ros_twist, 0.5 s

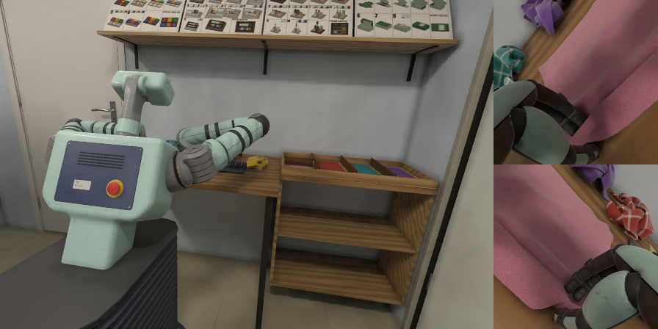R 485 -95 812, 1 0 -100, 100 -4 1, 18, tips 13 24 104, 18 55 105, 4 55 105. L 489 106 812, 0 0 -100, -100 4 0, 20, tips 13 -23 104, 18 -56 105, 4 -56 105. Base. Camera -534 -474 1158, 95 13 -27, 15 -99 6

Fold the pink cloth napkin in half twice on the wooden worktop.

right_twist: {linear: {x: 0.003, y: 0.000, z: 0.002}, angular: {x: 0.00, y: 0.00, z: 0.00}}
right_gripper: {position: 0.020}
right_thumb: {thumb_x: 0.000, thumb_y: 0.011, thumb_z: -0.002}
right_index: {index_x: 0.000, index_y: -0.007, index_z: -0.002}
right_middle: {middle_x: 0.000, middle_y: -0.003, middle_z: -0.003}
left_twist: {linear: {x: 0.004, y: 0.000, z: -0.001}, angular: {x: 0.00, y: 0.00, z: 0.00}}
left_gripper: {position: 0.010}
left_thumb: {thumb_x: 0.001, thumb_y: -0.027, thumb_z: -0.007}
left_index: {index_x: 0.000, index_y: 0.015, index_z: -0.004}
left_middle: {middle_x: 0.000, middle_y: 0.006, middle_z: -0.002}
cmd_vel: {linear: {x: 0.000, y: 0.000}, angular: {z: 0.000}}
